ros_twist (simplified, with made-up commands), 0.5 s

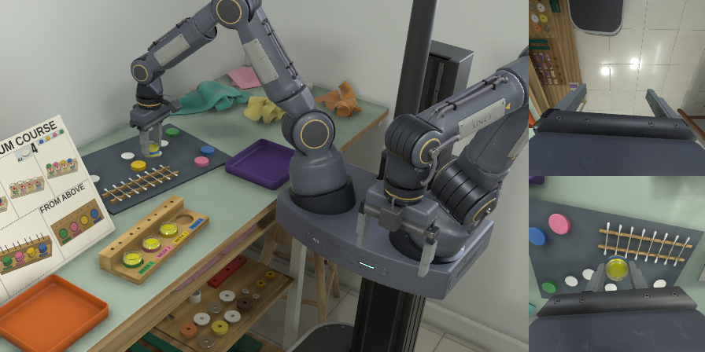R 196 -602 92, 0 0 -100, 99 15 0, 41. L 396 203 264, 0 0 -100, 0 100 0, 110. Base. Camera 1292 570 977, -69 -50 -52, -61 79 5

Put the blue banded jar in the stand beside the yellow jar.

right_twist: {linear: {x: 0.103, y: 0.210, z: 0.014}, angular: {x: 0.00, y: 0.00, z: 0.00}}
right_gripper: {position: 0.031}
left_twist: {linear: {x: 0.000, y: 0.000, z: 0.000}, angular: {x: 0.00, y: 0.00, z: 0.00}}
left_gripper: {position: 0.110}
cmd_vel: {linear: {x: 0.000, y: 0.000}, angular: {z: 0.000}}
